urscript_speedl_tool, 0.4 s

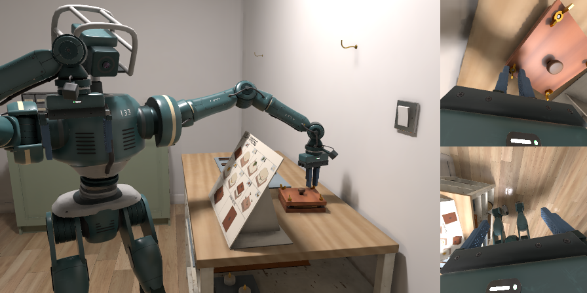R -304 181 729, 0 100 0, -85 0 -53, 110. L 359 450 1281, 0 100 0, -90 0 -44, 20. Base. Camera 516, 0 23 97, 100 0 0

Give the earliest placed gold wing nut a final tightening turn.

speedl(in_tool([0.000, 0.000, 0.000, 0.00, 0.00, 0.00]), a=5) # right
rq_move(0) # right
speedl(in_tool([-0.042, 0.099, -0.087, 0.00, 0.00, -0.04]), a=5) # left
rq_move(208) # left
set_base([0.000, 0.000, 0.000])
